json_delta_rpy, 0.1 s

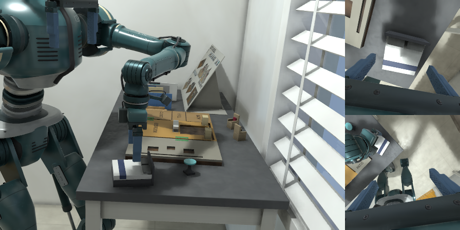R 316 -156 379, 0 0 -100, 0 -100 0, 110. L 403 -22 91, 0 0 -100, 65 -76 0, 110. Base. Camera 915 -789 487, -44 84 -31, 87 48 7

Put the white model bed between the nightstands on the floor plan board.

{"left": {"position": {"x": 0.0, "y": -0.1, "z": -7.3}}}
